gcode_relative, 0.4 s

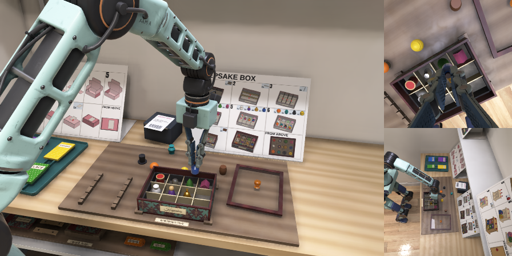R 557 -139 127, 1 0 -100, -8 -100 0, 10. Base. Camera -121 -385 626, 82 31 -48, 36 -93 2

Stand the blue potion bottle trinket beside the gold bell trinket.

G91 G1 X-35.0 Y-35.2 Z-29.2 A0.0 B0.0 C0.0 S7.4
